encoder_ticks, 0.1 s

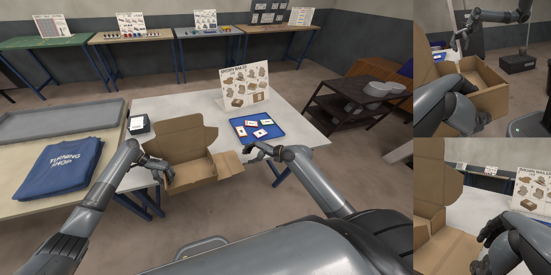R joints -25 38 8 123 68 -50 2, 440 -313 885, 9 50 -86, 99 7 14, 34, tips 17 21 123, 26 72 125, 6 72 124, -15 72 121. L joints 23 25 -24 84 86 -97 -48, 431 98 830, -53 -11 -84, -1 99 -13, 3, tips 20 -39 122, 25 -59 124, 6 -58 122, -13 -57 120. Torso joints 708. Base. Head -14 49. Camera 122 -19 1461, 64 -16 -75, -25 -97 0
1760,2484,2141,3446,2821,1480,2073,34,17,21,123,26,72,125,6,72,124,-15,72,121,2307,2337,1771,3005,3028,944,1498,3,20,-39,122,25,-59,124,6,-58,122,-13,-57,120,708,0,0,2048,1884,2603

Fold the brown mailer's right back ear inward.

1744,2482,2162,3396,2966,1505,1858,44,17,14,123,27,79,125,6,80,124,-16,79,121,2306,2337,1771,3009,3027,945,1499,0,22,-68,106,23,-42,116,6,-54,120,-13,-55,119,708,0,0,2048,1884,2603
